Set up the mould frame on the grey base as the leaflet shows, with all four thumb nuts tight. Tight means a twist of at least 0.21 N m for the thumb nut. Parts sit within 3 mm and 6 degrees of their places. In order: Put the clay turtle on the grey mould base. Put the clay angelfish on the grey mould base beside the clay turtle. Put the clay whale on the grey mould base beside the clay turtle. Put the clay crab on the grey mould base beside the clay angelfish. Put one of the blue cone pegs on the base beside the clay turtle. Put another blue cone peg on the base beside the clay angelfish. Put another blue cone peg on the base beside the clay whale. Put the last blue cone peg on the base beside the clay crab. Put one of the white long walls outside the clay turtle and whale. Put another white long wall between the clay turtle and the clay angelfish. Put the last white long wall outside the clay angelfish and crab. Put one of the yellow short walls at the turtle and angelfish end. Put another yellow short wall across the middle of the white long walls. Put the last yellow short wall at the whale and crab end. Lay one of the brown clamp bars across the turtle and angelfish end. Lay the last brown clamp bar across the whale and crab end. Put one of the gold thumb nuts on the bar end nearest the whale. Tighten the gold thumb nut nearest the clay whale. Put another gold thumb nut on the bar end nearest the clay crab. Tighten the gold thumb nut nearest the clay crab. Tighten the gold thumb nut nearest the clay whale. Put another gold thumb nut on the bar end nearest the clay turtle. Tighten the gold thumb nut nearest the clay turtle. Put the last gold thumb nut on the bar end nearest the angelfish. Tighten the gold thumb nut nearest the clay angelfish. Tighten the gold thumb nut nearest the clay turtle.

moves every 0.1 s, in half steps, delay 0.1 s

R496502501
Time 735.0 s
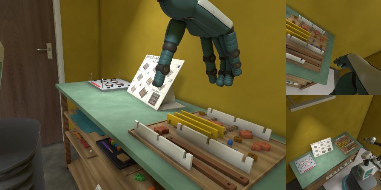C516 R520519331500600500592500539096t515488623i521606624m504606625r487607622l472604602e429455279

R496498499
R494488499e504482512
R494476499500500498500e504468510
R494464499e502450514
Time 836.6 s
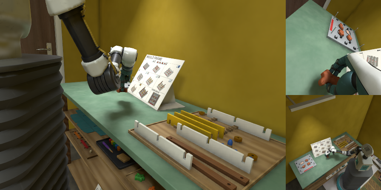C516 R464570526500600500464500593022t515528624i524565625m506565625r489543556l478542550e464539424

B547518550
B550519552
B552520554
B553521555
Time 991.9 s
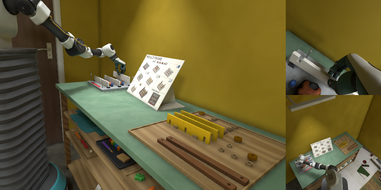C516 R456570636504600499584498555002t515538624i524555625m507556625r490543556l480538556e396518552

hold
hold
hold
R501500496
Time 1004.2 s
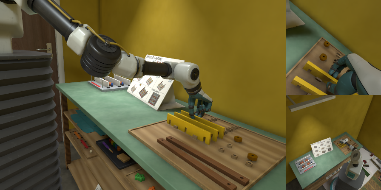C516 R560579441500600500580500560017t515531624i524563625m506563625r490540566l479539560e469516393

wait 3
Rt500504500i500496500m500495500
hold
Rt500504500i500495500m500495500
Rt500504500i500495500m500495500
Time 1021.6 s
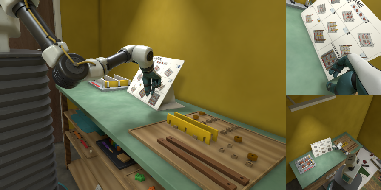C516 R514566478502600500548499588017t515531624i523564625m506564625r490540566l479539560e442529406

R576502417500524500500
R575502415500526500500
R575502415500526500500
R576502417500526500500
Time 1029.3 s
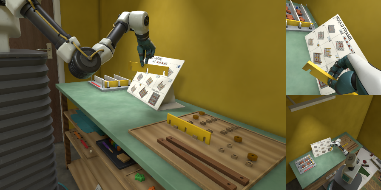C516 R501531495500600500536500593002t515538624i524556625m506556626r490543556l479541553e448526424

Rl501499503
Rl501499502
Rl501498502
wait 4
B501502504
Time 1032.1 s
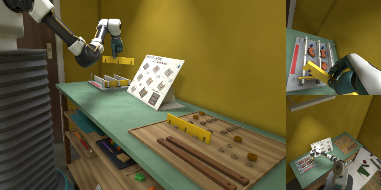C516 R452531580500600500498500600002t515538624i524555625m506556626r490543556l479539556e433525490

R482500537500482500500
R470500562500472500500
R465502573500466500500
R464500579502464500500
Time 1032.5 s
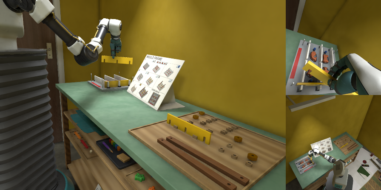C516 R447531591500600499481501598002t515538624i524555625m506556626r490543556l479539556e426524505

R464502579502462500500
R464512579502462500500
R464526577500464500500
R469552568500468500500
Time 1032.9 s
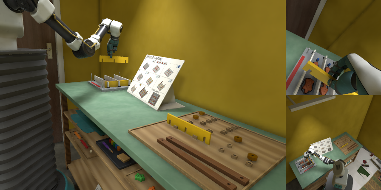C516 R440534607500600499456500590002t515538624i524555625m506556626r490543556l479539556e418516522

R474574555502474500500
R485594535502484500500
R493596517502492500500
R498584502
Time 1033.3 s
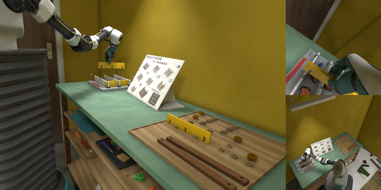C516 R435550616499600499445500583002t515538624i524555625m506556626r490543556l479539556e413511529

R502564498
R503534495
R501514496
R501502496
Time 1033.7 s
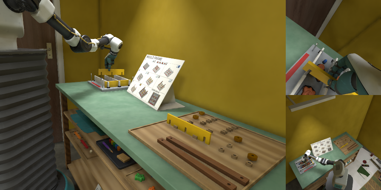C516 R435558616500600500444500583002t515538624i524555625m506556626r490543556l479539556e412512528

hold
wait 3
R503498493
R503498491
hold
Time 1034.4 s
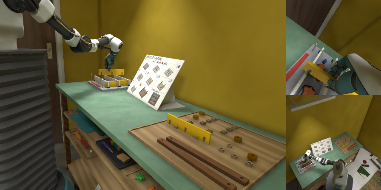C516 R436558616500600500445500583002t515538624i524555625m506556626r490543556l479539556e413512528

hold
hold
R499516496506500499500
R500532498512500496500
R499542496510500496500
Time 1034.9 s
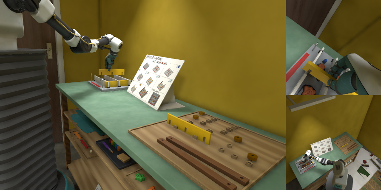C516 R436560616500600502445498583002t515538624i524555625m506556626r490543556l479539556e412515526

R500538498508500499500
R499534496
R499532496
R499518496
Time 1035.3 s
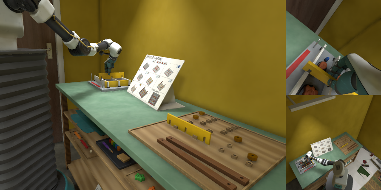C516 R435568616501600506445496583002t515538624i524555625m506556626r490543556l479539556e412516525

hold
hold
hold
R502502498
R502510498
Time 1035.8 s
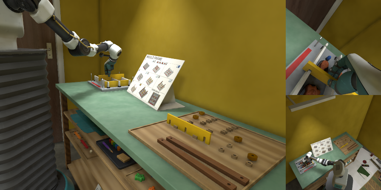C516 R435569616501600506445495583002t515538624i524555625m506556626r490543556l479539556e412516525

R502520498
R501526496
R501524496
R499520496
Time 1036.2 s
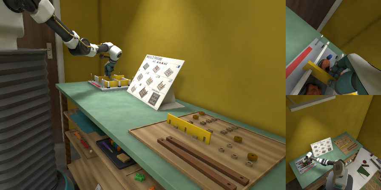C516 R435574616501600506445496583002t515538624i524555625m506556626r490543556l479539556e412515526

R499516496
hold
hold
hold
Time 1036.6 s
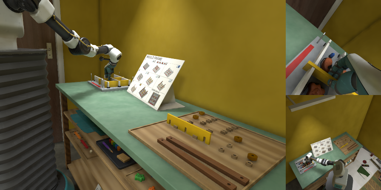C516 R435576616501600506445495583002t515538624i524555625m506556626r490543556l479539556e411515526

R501502496t501513496i499493498m500493497l500499501
Rt499500500i500499500m500499500l500500501
Rt500498500i500502500m500502500l500501500
R501502496498500500500t500496500i500504500m500504500l500501499
Rt500494499i500507499m500507499r500499502l500500501
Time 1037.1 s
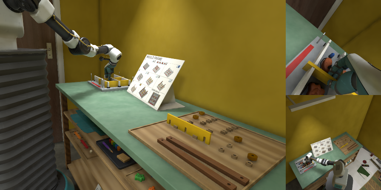C516 R435576616501600506445495583006t515536625i524557626m506557626r490543556l479539556e411515527

R500500498500500500500i500506499r500498506
Rt500497500i500503500m500503500r500499504
Rr500497504l501500502
R501484496r500498504
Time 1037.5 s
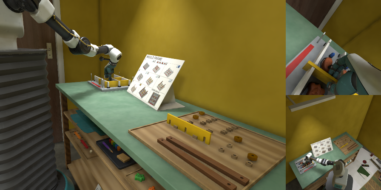C516 R435576616501600506445496583017t515531624i524563625m506563625r490542560l478539557e411514527

R501456494
R505444483l500501501
R508456462r500500502
R509480458
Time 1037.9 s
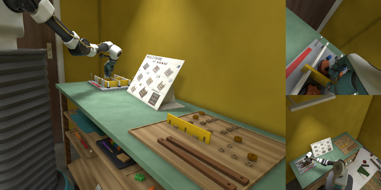C516 R436567613502600506445496583017t515530624i524563625m506563626r490540565l479539559e412519522

R508494472r500501501
hold
hold
hold
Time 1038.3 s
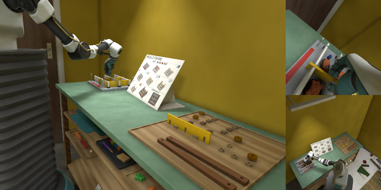C516 R437566610501600506445496583017t515530624i524563625m506563626r490540566l479539559e413521520

B500500499
B496496492
B489490478
B480483462
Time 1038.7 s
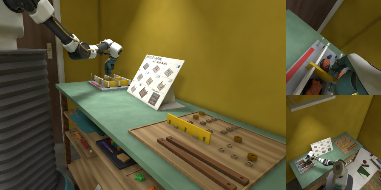C516 R441566606502600505447496585017t515531624i524563625m506563626r490540566l479539559e415521515

B473477449
B467473438
B465471433
B464470431
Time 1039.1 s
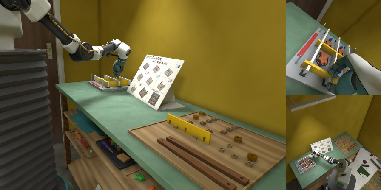C516 R468566570502600505462496592017t515531624i524563625m506563626r490540566l479539559e427521486

B466472434
B469475441
B475479452
B483485466
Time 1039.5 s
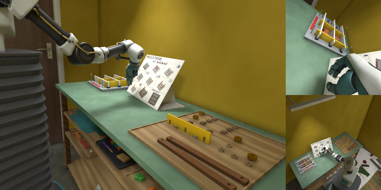C516 R486566535503600505476496597017t515531624i524563625m506563626r490540566l479539559e433521456

B491491482
hold
hold
hold
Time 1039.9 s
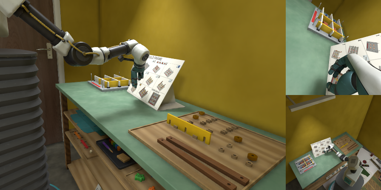C516 R490566525503600505481496598017t515531624i524563625m506563626r490540566l479539559e433521452

hold
hold
hold
hold
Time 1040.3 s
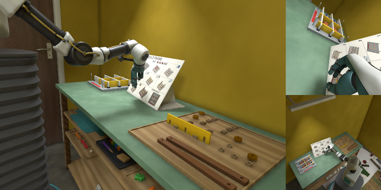C516 R491566524503600505481496598017t515531624i524563625m506563626r490540566l479539559e433521452

R512500474500508500500
R529500445500518500500
R547502413498528500500
R551500403498534502500
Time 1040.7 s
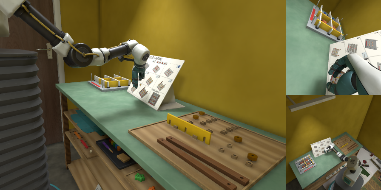C516 R495566518504600505489496599017t515531624i524563625m506563626r490540566l479539559e435524444

R554502394498536502500
R556500394498536500500
R556502396498536500500
R556502396500536502500
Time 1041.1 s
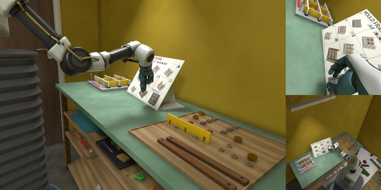C516 R506566497504600502513497599017t515531624i524563625m506563626r490540566l479539559e438527425

R558502393500536502500
R558500393498536502500
R556500396498536500500
R556500394498536500500
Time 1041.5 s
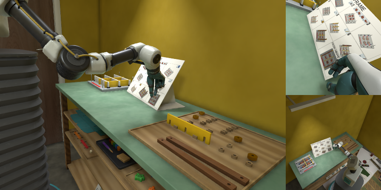C516 R518566475502600501538498593017t515531624i524563625m506563626r490540566l479539559e442523408

R556502396500536502500
R558500393498536502500
R558502393498536502500
R558502393498536500500
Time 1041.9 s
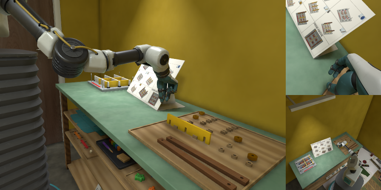C516 R531566451501600500562499578017t515531624i524563625m506563626r490540566l479539559e445517396

R556510396500536500500
R553516400500534500500
R540528423498526500500
R525534451498516500500
